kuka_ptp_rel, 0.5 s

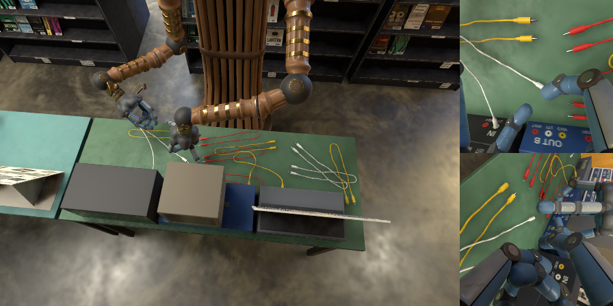R joints -1 -9 43 112 66 -107 -30, 476 -331 947, 42 73 -54, 85 -10 52, 0, tips 0 17 152, 18 1 179, 0 -24 111, -17 0 179. L joints 11 66 -103 89 69 -67 34, 556 -173 902, -4 -19 -98, -66 75 -12, 26, tips 0 23 163, 144 0 160, 0 -23 163, -146 0 158. Torso joints 498. Base. Camera 1098 121 2061, -41 -6 -91, -9 100 -3

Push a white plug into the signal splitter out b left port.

R: PTP_REL {A1 -12.62, A2 1.67, A3 15.03, A4 -6.39, A5 6.83, A6 -6.56, A7 -0.63}
R: SET_thumb({thumb_x 0.0, thumb_y -0.6, thumb_z 3.1})
L: PTP_REL {A1 -5.70, A2 -0.69, A3 0.81, A4 -8.81, A5 -1.12, A6 -4.04, A7 9.66}
L: GRIP(26.1)
